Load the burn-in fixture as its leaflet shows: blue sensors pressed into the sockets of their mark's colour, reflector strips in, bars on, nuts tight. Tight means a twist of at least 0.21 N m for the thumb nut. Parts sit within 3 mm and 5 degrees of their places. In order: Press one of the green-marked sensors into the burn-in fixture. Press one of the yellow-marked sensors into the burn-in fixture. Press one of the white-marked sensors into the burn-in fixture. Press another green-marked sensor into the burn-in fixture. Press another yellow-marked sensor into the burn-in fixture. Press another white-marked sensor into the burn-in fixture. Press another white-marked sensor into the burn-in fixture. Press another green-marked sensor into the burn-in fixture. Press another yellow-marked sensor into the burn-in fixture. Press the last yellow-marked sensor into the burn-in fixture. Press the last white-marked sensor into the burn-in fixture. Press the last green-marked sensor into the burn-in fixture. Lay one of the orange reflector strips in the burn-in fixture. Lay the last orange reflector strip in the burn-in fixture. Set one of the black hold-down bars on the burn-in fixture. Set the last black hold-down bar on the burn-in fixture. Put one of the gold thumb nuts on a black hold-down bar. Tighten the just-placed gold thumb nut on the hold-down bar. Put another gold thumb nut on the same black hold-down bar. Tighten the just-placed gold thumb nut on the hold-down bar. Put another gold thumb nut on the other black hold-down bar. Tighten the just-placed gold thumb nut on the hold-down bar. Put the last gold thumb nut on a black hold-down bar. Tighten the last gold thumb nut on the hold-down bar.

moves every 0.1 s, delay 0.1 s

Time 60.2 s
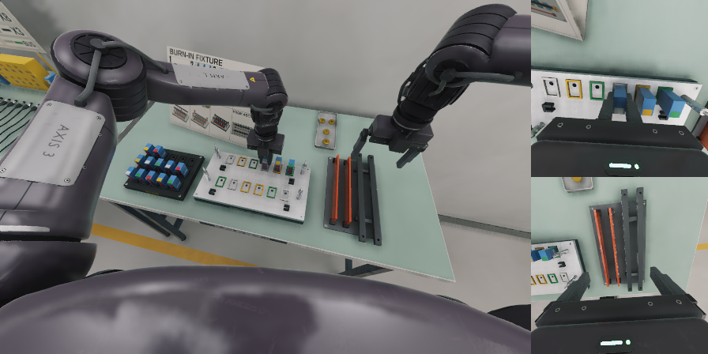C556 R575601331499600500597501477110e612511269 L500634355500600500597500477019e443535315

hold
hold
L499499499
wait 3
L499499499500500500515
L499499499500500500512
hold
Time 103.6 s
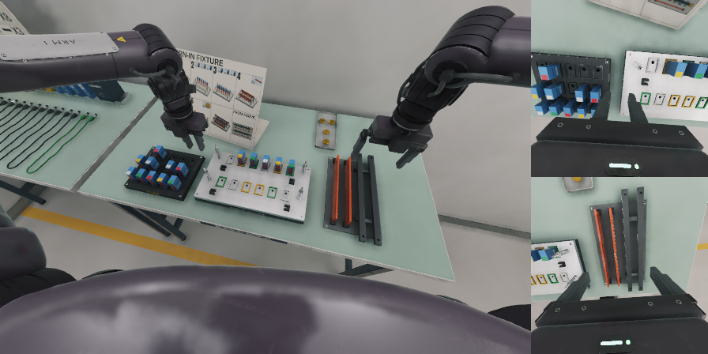C556 R575602331499600500597501477110e613512269 L440615355500600500597500477031e399524297

L455502492e480505482
L460508492e483509486
L467517493e487513491
L478522496
L488523498
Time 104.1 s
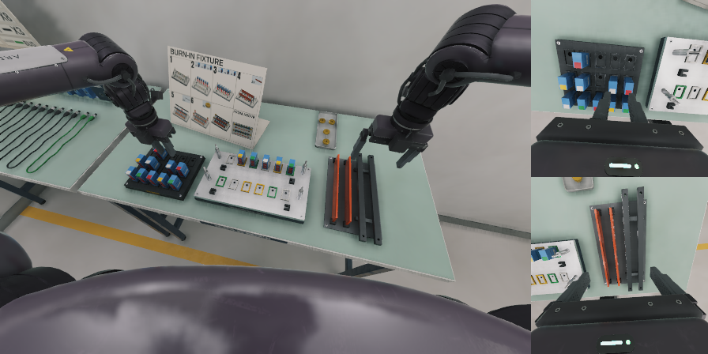C556 R575601331499600500597501477110e613512270 L418619352500600499597500477031e388528287

L496521498
L499516498
L501510499501500500500
L501506499
hold
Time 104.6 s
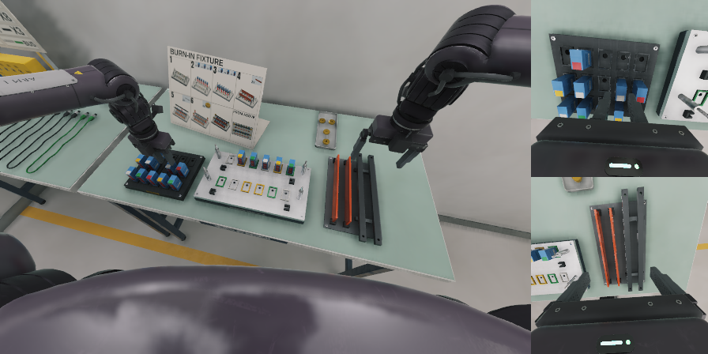C556 R575602331499600500597501477110e613512269 L414629351500600500597500477031e387533287

hold
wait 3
L501499498
hold
L501499499
hold
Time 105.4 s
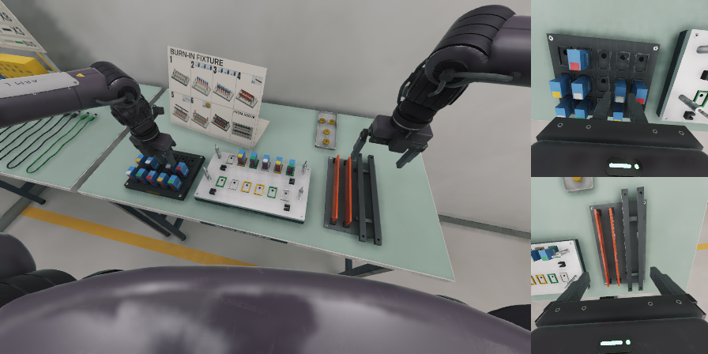C556 R575601331499600500597501477110e613512269 L415630351500600500597500477031e387533288

hold
L500501498
L501504498
L501509499
L501512500e502510505
L501512499
